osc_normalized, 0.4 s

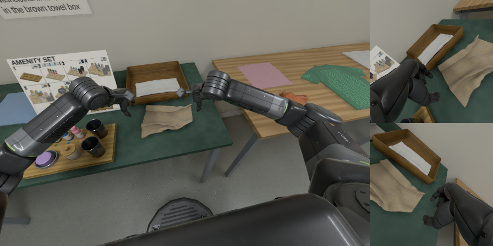R 497 -160 144, 6 0 -100, 100 0 6, 27, tips 15 18 124, 15 76 125, 6 44 74, -10 40 66, -22 39 60. L 526 125 144, 4 -7 -100, -96 28 -6, 26, tips 15 -18 124, 15 -76 125, 6 -44 75, -10 -40 66, -21 -39 59. Base. Head -12 52. Camera 73 -16 595, 59 -13 -80, -21 -98 0

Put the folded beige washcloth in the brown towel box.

[0.142, 0.041, -0.039, 0.071, 0.044, 0.049, 0.45, 0.000, 0.000, 0.000, 0.000, 0.000, 0.000, 0.000, 0.000, 0.000, 0.000, 0.000, 0.000, 0.000, 0.000, 0.000, 0.127, -0.168, -0.021, -0.028, 0.026, 0.000, 0.45, 0.000, 0.000, 0.000, 0.000, 0.000, 0.000, 0.000, 0.000, 0.000, 0.000, 0.000, 0.000, 0.000, 0.000, 0.000, 0.000, 0.000, 0.000, 0.000, 0.000]
